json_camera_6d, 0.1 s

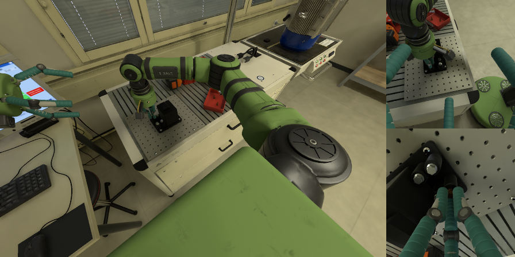R -188 -60 592, 0 56 83, -83 46 -31, 9. L -284 -73 311, 81 -9 58, 57 38 -73, 102. Camera 521, 0 -56 -83
{"right": {"position": [-0.188, -0.060, 0.592], "rotation": [0.551, 0.693, -0.464, -0.834, 0.457, -0.309], "gripper": 0.009}, "left": {"position": [-0.284, -0.073, 0.311], "rotation": [0.154, -0.921, -0.358, 0.566, 0.379, -0.732], "gripper": 0.102}}

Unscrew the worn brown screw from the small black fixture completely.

{"right": {"position": [-0.188, -0.062, 0.590], "rotation": [0.902, 0.359, -0.238, -0.431, 0.747, -0.506], "gripper": 0.000}, "left": {"position": [-0.284, -0.073, 0.310], "rotation": [0.154, -0.921, -0.358, 0.566, 0.380, -0.732], "gripper": 0.102}}
